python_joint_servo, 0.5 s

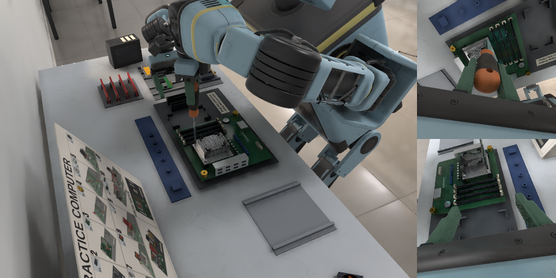R joints 79 65 -49 129 -69 56 -41, 397 -137 130, 0 82 -57, 100 1 0, 90. L joints 148 19 -97 108 116 -85 49, 406 26 214, 0 0 -100, -60 -80 0, 31. Torso joints 358. Base. Camera 659 735 732, -29 -69 -66, -92 40 -2
right.servo_j([1.371, 1.132, -0.863, 2.246, -1.203, 0.981, -0.718])
right.gripper.move(0.090)
left.servo_j([2.591, 0.326, -1.688, 1.888, 2.027, -1.478, 0.863])
left.gripper.move(0.031)
torso.move(0.358)
base.move(0.000, 0.000, 0.000)

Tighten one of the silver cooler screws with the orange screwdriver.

left.servo_j([2.585, 0.329, -1.690, 1.896, 2.018, -1.472, 0.867])
left.gripper.move(0.000)
